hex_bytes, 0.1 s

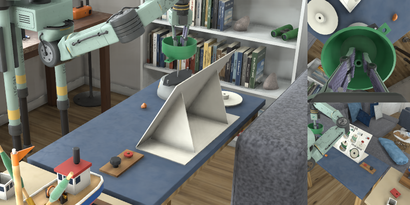R 112 650 1964, 0 100 0, -97 0 -23, 16. Base. Camera 862, 1 42 91, 100 -1 0

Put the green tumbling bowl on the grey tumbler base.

80180188D800800800FFE800800800
